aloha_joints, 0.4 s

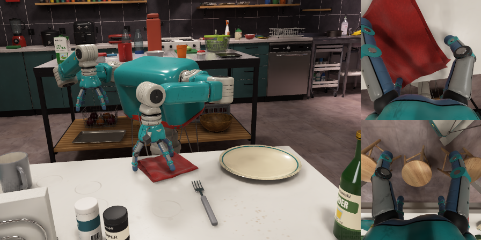R joints 104 22 -49 85 91 -115 -4, 447 9 102, 0 0 -100, 0 100 0, 126, tips 0 -73 123, 72 0 123, 0 72 123, -72 0 123. L joints 84 77 -61 75 -86 94 8, 566 459 12, 3 -1 -100, 98 -17 3, 124, tips 0 63 123, 96 0 108, 0 -74 119, -96 0 109. Torso joints 185. Camera 1182 1079 426, -74 -60 -31, -62 78 -3
[1.470, 1.343, -1.063, 1.313, -1.495, 1.644, 0.144, 0.98, 0.000, 0.063, 0.123, 0.096, 0.000, 0.108, 0.000, -0.074, 0.119, -0.096, 0.000, 0.109, 1.823, 0.379, -0.854, 1.491, 1.588, -2.003, -0.070, 1.00, 0.000, -0.073, 0.123, 0.072, 0.000, 0.123, 0.000, 0.072, 0.123, -0.072, 0.000, 0.123, 0.185]

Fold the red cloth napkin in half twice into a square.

[1.484, 1.325, -1.065, 1.295, -1.501, 1.653, 0.147, 0.88, 0.000, 0.064, 0.123, 0.096, 0.000, 0.108, 0.000, -0.061, 0.124, -0.096, 0.000, 0.109, 1.822, 0.379, -0.854, 1.490, 1.587, -2.003, -0.071, 1.00, 0.000, -0.073, 0.123, 0.072, 0.000, 0.123, 0.000, 0.072, 0.123, -0.072, 0.000, 0.123, 0.185]
